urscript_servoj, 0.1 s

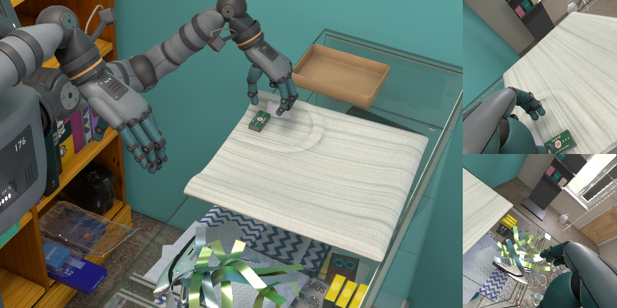R joints 151 10 -91 97 -66 90 -93, 319 60 1224, 0 0 -100, 100 0 0, 96, tips 15 -12 123, 21 106 124, 4 106 125, -13 107 122, -28 104 102. L joints 13 67 37 89 68 -100 -15, 374 508 1045, 0 0 -100, -100 1 0, 45, tips 15 -17 125, 23 -77 125, 7 -77 125, -9 -40 66, -21 -39 60. Torso joints 720. Camera 862 -734 2009, -32 70 -64, 89 45 4
servoj([2.6372, 0.1733, -1.5961, 1.6998, -1.1542, 1.5656, -1.6204]) # right
rq_move(0) # right
set_thumb([0.015, -0.012, 0.123]) # right
set_index([0.021, 0.106, 0.124]) # right
set_middle([0.004, 0.106, 0.125]) # right
set_ring([-0.013, 0.107, 0.122]) # right
set_little([-0.028, 0.104, 0.102]) # right
servoj([0.2261, 1.1617, 0.6410, 1.5534, 1.1938, -1.7376, -0.2683]) # left
rq_move(135) # left
set_thumb([0.015, -0.017, 0.125]) # left
set_index([0.023, -0.077, 0.125]) # left
set_middle([0.007, -0.077, 0.125]) # left
set_ring([-0.009, -0.040, 0.066]) # left
set_little([-0.021, -0.039, 0.060]) # left
set_torso([0.720])

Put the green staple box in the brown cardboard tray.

servoj([2.6372, 0.1723, -1.5962, 1.6988, -1.1543, 1.5658, -1.6206]) # right
servoj([0.1925, 1.1308, 0.6852, 1.5693, 1.1747, -1.7442, -0.2871]) # left
rq_move(134) # left
set_middle([0.007, -0.078, 0.126]) # left
set_little([-0.021, -0.039, 0.059]) # left
